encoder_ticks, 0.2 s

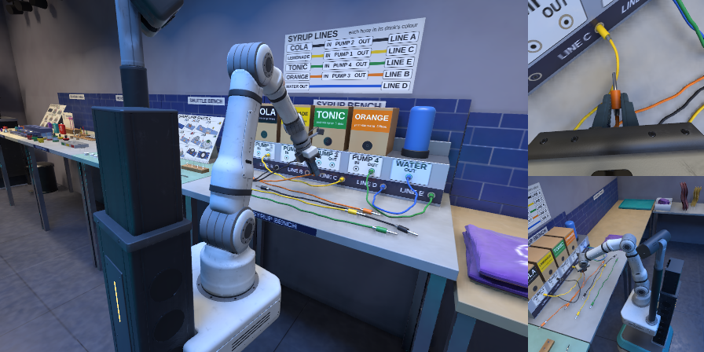R joints -15 9 112 -31 40 63, 579 63 89, 44 -23 -87, -45 -89 1, 14. Torso joints 331. Base. Camera -331 -458 348, 72 64 -27, 67 -74 4
1875,2148,3325,1690,2506,2759,14,331,0,0,2048

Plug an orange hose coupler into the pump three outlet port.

1908,2161,3295,1763,2464,2579,1,331,0,0,2048
